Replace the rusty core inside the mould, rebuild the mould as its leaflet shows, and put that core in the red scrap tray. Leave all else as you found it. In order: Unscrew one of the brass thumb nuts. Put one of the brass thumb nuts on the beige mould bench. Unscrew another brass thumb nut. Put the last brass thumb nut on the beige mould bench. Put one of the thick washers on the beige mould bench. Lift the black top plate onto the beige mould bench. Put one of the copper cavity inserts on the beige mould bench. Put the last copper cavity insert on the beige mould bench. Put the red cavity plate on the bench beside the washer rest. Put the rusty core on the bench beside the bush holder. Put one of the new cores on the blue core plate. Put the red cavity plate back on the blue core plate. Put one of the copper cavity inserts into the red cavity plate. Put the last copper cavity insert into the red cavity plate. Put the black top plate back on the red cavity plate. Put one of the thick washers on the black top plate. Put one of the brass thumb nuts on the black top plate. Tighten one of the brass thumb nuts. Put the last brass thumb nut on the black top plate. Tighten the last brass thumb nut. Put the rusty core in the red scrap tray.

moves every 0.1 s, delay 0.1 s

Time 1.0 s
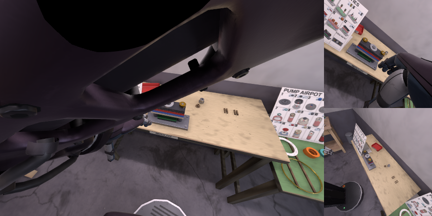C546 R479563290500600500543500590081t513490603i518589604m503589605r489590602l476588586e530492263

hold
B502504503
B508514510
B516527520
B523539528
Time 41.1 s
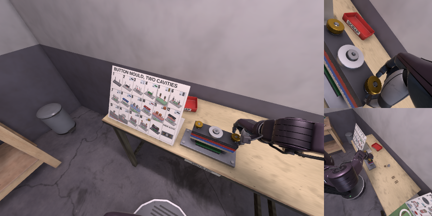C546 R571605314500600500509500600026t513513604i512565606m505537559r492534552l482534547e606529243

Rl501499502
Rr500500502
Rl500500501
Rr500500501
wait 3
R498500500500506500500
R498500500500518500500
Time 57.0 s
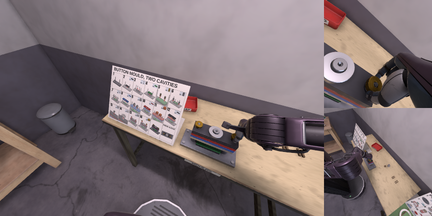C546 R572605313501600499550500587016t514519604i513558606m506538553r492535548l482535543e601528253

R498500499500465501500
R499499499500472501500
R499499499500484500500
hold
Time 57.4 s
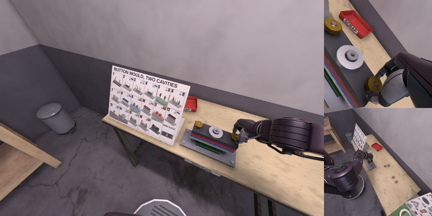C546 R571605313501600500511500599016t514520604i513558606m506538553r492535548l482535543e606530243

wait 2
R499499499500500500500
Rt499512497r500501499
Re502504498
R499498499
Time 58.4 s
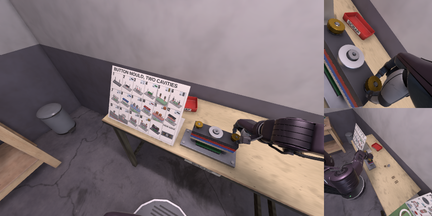C546 R571605313501600500509500600016t514520604i513558606m506538553r492536547l482535543e607531242

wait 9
R498500500
hold
hold
hold
hold
Rt500508499i501491498
Rt500502500i500498500
Rt500499500i500502500
Rt500497500i500504500
Rt500494500i500507500m500500501r500500501l500500501
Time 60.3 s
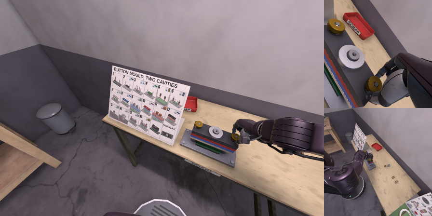C546 R571605314501600500509500600019t513518605i513560606m506538553r492536547l482535543e607532242

Rm500499504r500499504l500500502
Rt500497500i500503500m500498506r500499503l500499502
Rm500499506r500498505l501498504
Ri500499500m500500505r500500503l500499503
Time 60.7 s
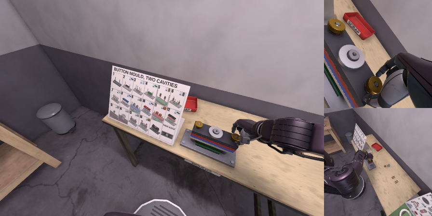C546 R571605313501600500509500600026t513513605i513566606m506536558r492535550l482534545e607532242

Rt499500500r500501503l500500503
Rm499500502r500500502l500500501
Rr500499502l501499502
Rm500500501
hold
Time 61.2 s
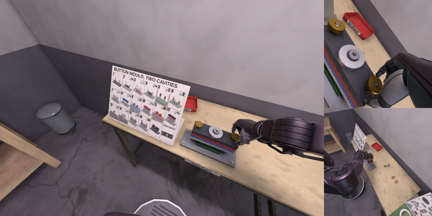C546 R571605314501600500509500600025t513513605i513565606m505537562r492534555l482532550e607532242

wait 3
R499500500500504500500
R499500500500516500500
R499500500500527500500
R499499500500533500500
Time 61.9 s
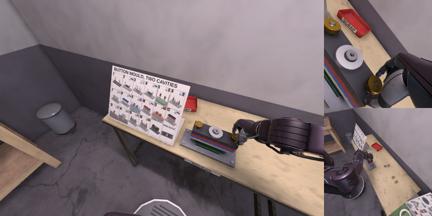C546 R571605313501600499521500598025t512513605i513565606m505537562r492534555l483532550e607532244

R499499501500535499500
R499500500500535499500
R499500500500535499500
R498500500500534500500
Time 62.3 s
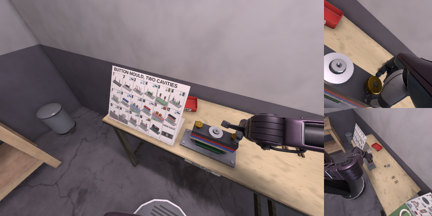C546 R572605313501600499562500578025t512513605i513565606m505537562r492534555l483532550e603532253

R498499500500534500500
R498499500500531500500
R499499500500521499500
R499499500
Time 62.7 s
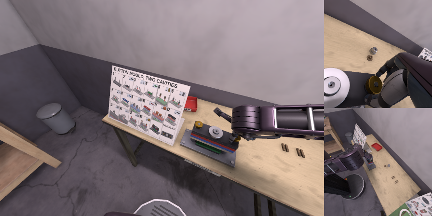C546 R572605313500600499589500545025t512513605i513565606m505537562r492534555l483532550e596529263

hold
hold
hold
hold
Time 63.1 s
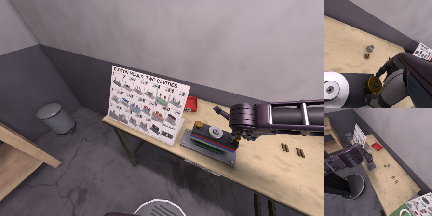C546 R572605313500600499591500542025t512513605i513565606m505537562r492534555l483532550e593527265

hold
hold
Rt500501500i500498500
Rt500505500i500494500
Rt500505500i500493499
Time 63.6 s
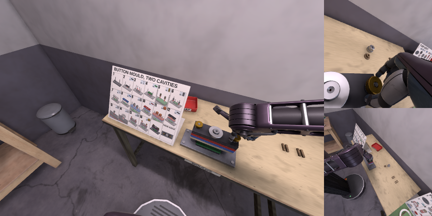C546 R572605313500600499591500542024t513514605i513564606m505537562r492534555l483532550e593527265

Rt500505500i500493499
Rt500504500i500494500
Rt500500499i500499500
Rt500505499i500495499
Rt501509498i501491497m500500497r500500498l500501499
Rt501512498i502488497l500500498
Rm500500497r500500497
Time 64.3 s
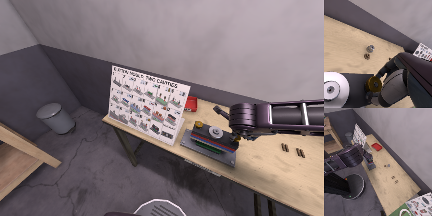C546 R572605313500600499591500542017t513518604i513558605m505537562r492534555l482533549e593527265

Rt501512498i502488497m500500497l501500498
Ri501488497r500500498l501500498
Rm500500497r500500498
Rr500500498l500500498
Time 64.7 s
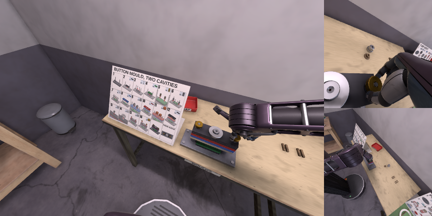C546 R572605313500600499591500542016t513519604i513558605m506537557r492534551l483533546e593527265

hold
Rm500500498r500500498l500500498
hold
hold
Rm500501499r500501499l500501499
hold
hold
hold
Rm500500499r499501499l500501500
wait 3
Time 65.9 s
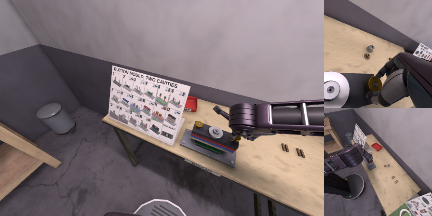C546 R572605313500600499591500542016t513519604i513558605m506538552r491535547l482535543e593527265

R499499500500497500500
R499499500500486500500
R499499500500474500500
R499499499500467500500
R499500499500465500500
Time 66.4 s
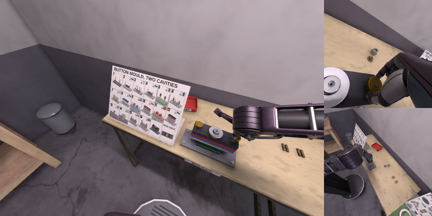C546 R572605313500600499583500556016t513519605i512558605m506538552r491535547l482535543e596527262

R498500499500465500500
R498499499500468500500
R499499500501479500500
R499499500501491500500
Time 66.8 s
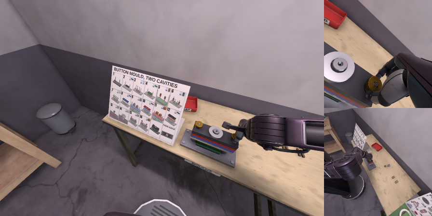C546 R572605313501600499550501587016t514519605i512558605m506538552r491535547l482535543e602528252

hold
Rt499512497r500501499
hold
hold
hold
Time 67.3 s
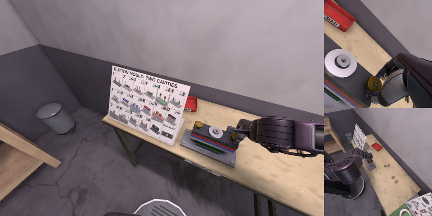C546 R572605313501600500543500590016t514519605i513558605m506538552r491536547l482535543e603529250

R499498500e503504498
hold
Re503506497
R499499500e500500499
hold
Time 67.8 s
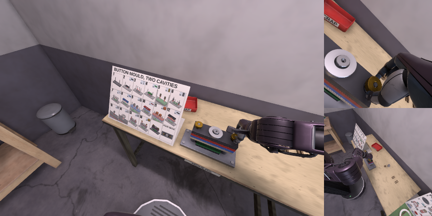C546 R572605313501600500543500590016t514519605i513558605m506538552r491536547l482535543e604531249

Rt498512497
hold
hold
hold
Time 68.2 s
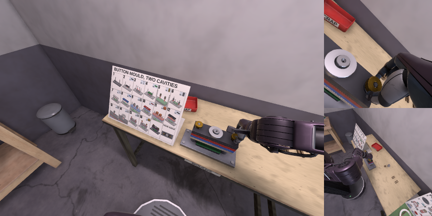C546 R572605313501600500543500590016t513519604i513558605m506538552r491536547l482535543e604530249

hold
hold
hold
hold
Rt501512497
hold
R499500500
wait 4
Rt500509498i501492498
Rt500502500i500498500
Rt500499500i500501500
Rt500497500i500503500
Rt500495500i500506500r500500501
Rt499495500i500506500m500499504l500499503
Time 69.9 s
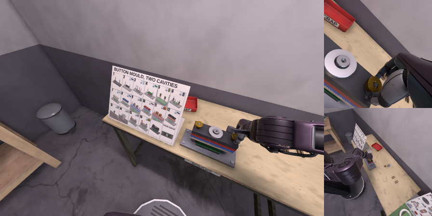C546 R572605313501600500543500590020t514517605i513560605m506538552r491536547l482535543e604530249

Rt499498500m500498506r500498505
Rm500499506r500499503l501498503
Rm500500505r500499505l500499504
Rm500501504r500499504
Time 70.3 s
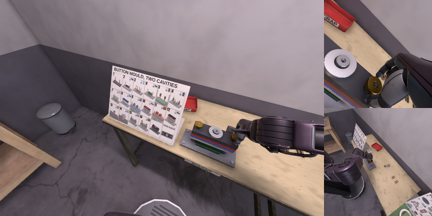C546 R572605313501600500543500590025t513513604i513565605m506536558r492535551l482533546e604530249

Rr500499504
Rr500500502l501500501
Rr500500501
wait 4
Rt500505500i500495500
hold
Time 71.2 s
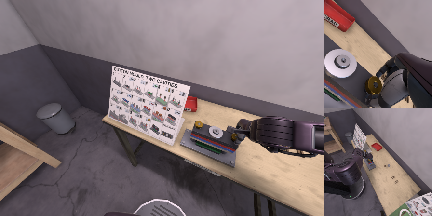C546 R572605313501600500543500590026t513513604i513565605m506537562r492534555l483533550e604530249

Rt500505500i500495500
Rt500504500i500495500
Rt500499500i500495500
hold
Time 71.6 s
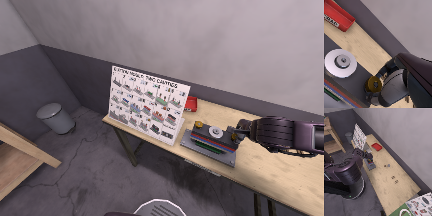C546 R572605313501600500543500590018t513518605i513560606m506537562r492534555l483533550e604530249

Rt500505499i500495499
Rt500511498i501491498m500500498r500500498l500501499
R498499499t501514497i502488496m500500497l500500498
Rr500500497
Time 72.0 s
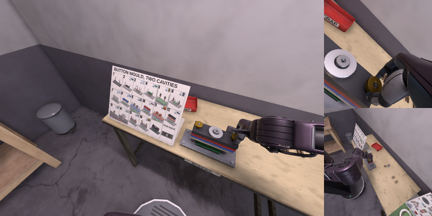C546 R572605313501600500543500590017t513518604i512557605m506537561r492534554l482533549e604530249

Rt501513497i502488496m500500497l500500498
Ri502488497r500500498l501500498
Rm500500497r500500498
Rr500500498l500500498
hold
Ri501487497m500500498r500500498l500500498
hold
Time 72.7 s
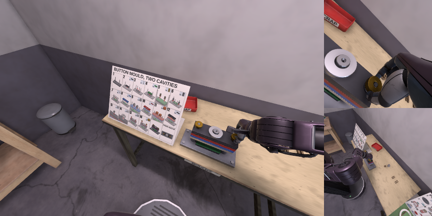C546 R572605313501600500543500590016t513519604i513558605m506537555r492534550l482533545e604530249

hold
Rm500501498r500501499l500501499
hold
hold
hold
Rr500501499l500501500
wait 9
Rt501509498i502491498r500501499
Rt500503500i500497500r500501500
Rt500499500i500501500r500499500
Rt500497500i500503500r500499500
Rt500496500i500504500
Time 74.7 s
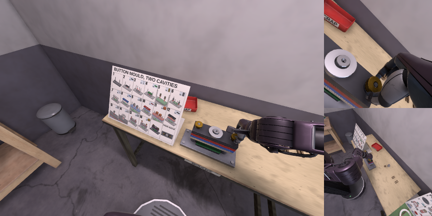C546 R572605313501600500543500590018t513518604i512559606m506538552r492536547l482535543e604530249

hold
Rt500499500i500503500m500499504r500500502l500500501
Rm500498506r500499505l501498503
R499500500m500498506r500499504l500498504
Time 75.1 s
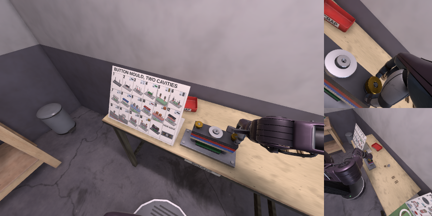C546 R572605313501600500543500590023t512514604i512563606m506538553r492535548l482535543e604530249

Rm500500505l500499502
Rm500501504r500500502l500500501
Rl500500501
hold
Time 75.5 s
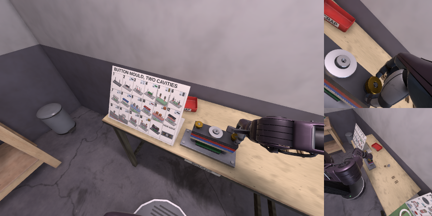C546 R572605313501600500543500590023t512515604i512564606m506536561r492534552l482533547e604530249

Rr499500503l500500503
hold
hold
hold
R499500500500503500500
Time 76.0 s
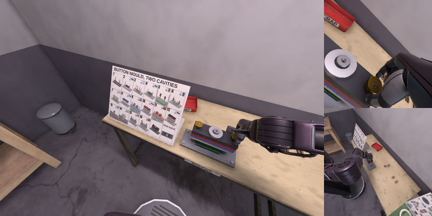C546 R572605313501600500543500590023t512515604i512564606m506537562r491534556l482533550e604530249

R499500500500514500500
R499500500500526500500
R498499500500533499500
R498499500501535499500
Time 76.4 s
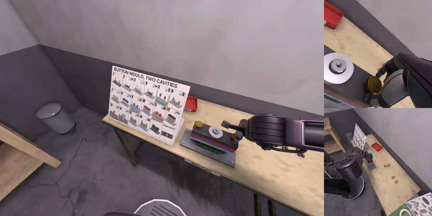C546 R572605313501600499562500579023t512515604i512564606m506537562r491534556l482533550e602530253

R498500500501535499500
R498500499500535500500
R499500500500535499500
R499499500500535499500
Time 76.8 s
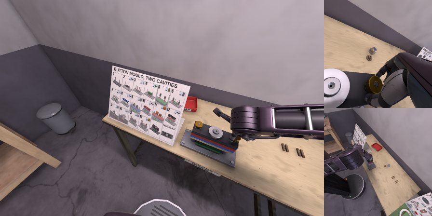C546 R572605313501600500591500543023t512515604i512564606m506537562r491534556l482533550e595528264

R499499500500532499500
R499498500500521500500
R499499500
hold
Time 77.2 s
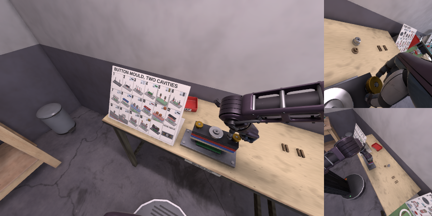C546 R572605312501600499600499508023t512515604i512564606m506537562r491534556l482533550e585522271

hold
hold
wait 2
Rt500505500i500494500
hold
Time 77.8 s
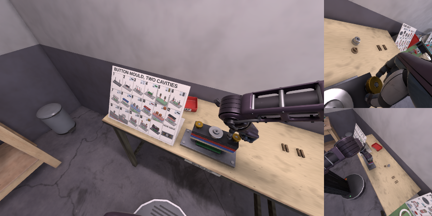C546 R572605312501600499600499508023t513515604i512564606m506537562r491534556l482533550e584522271

Rt500505500i500493500
Rt500499500i500497500
Rt500504499i501494498r500500499
Rt501509498i502489497m500500498r500500497l501500498
Rt501512497i502487496m500500497
Rl501500498
Rm500500497r500500498l501500498
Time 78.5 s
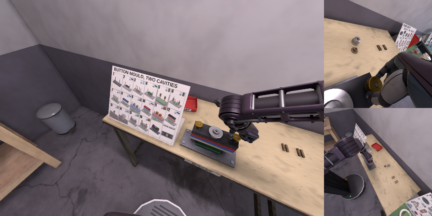C546 R572605312501600499600499508016t513519604i513558605m506537560r491534553l482533548e584522272

Rr500500498
Rm500500497r500500498l500500498
hold
Rm500500498r500500498l500500498
Rm500500498r500501498
hold
Rm500500498r500501498l500501499
hold
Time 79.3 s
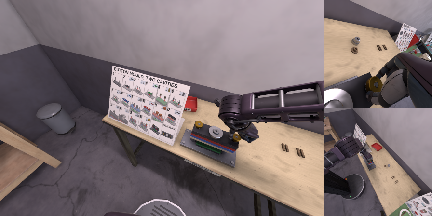C546 R572605312501600499600499508016t513519604i512558605m506537553r492535548l482534544e584522272

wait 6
R499499499500499499500
R499499499500493499500
R499499500500487500500
R499499500500483500500
R499499499500483500500
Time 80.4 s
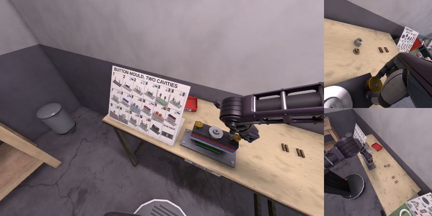C546 R572605312502600499599499516016t513519604i512558605m506537553r492535548l482534544e585521270

R498499499500483500500t500512498m500501500r500501499l500501499
R498499500500483500500
R498499500500482500500
R498499500500482500500
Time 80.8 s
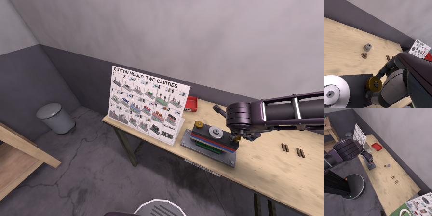C546 R572605313501600500592499538016t513519604i512558605m506538553r492536547l482535543e588521267

R499499500500482500500
R499499500500483500500
R499499499500483500500
R499499500500483500500
